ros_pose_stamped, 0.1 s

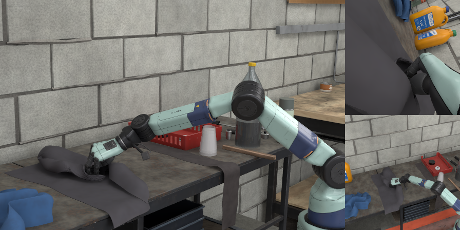R 828 -115 919, 45 -29 -84, 78 59 21, 0, tips -2 52 119, 19 35 119, 8 55 128, -10 43 56, -22 42 51. Camera 687 1647 1524, -7 -97 -22, -100 7 2
pose: {position: {x: 0.8280, y: -0.1148, z: 0.9190}, orientation: {x: 0.451, y: 0.848, z: -0.023, w: 0.278}}
gripper: {position: 0.0000}
thumb: {thumb_x: -0.0022, thumb_y: 0.0518, thumb_z: 0.1191}
index: {index_x: 0.0194, index_y: 0.0355, index_z: 0.1194}
middle: {middle_x: 0.0080, middle_y: 0.0551, middle_z: 0.1280}
ring: {ring_x: -0.0100, ring_y: 0.0435, ring_z: 0.0557}
little: {little_x: -0.0220, little_y: 0.0417, little_z: 0.0509}

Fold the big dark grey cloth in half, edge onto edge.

pose: {position: {x: 0.8183, y: -0.1484, z: 0.9150}, orientation: {x: 0.453, y: 0.847, z: -0.025, w: 0.276}}
thumb: {thumb_x: 0.0199, thumb_y: 0.0839, thumb_z: 0.1012}
index: {index_x: 0.0178, index_y: 0.0302, index_z: 0.1156}
middle: {middle_x: 0.0037, middle_y: 0.0302, middle_z: 0.1130}
ring: {ring_x: -0.0101, ring_y: 0.0437, ring_z: 0.0554}
little: {little_x: -0.0213, little_y: 0.0413, little_z: 0.0514}
